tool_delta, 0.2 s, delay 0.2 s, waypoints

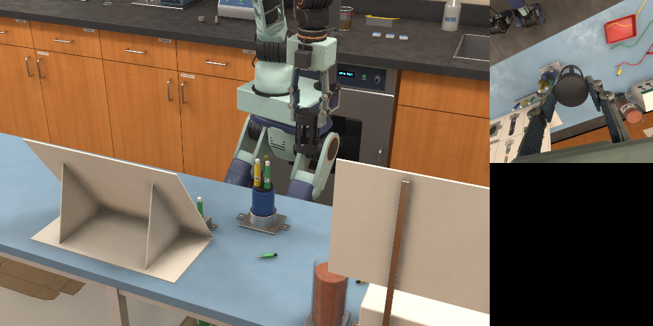R 145 567 1285, 0 100 0, 84 0 -54, 56. Camera 1691, 0 48 88, 100 1 0

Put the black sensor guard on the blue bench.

R510540540500499533490
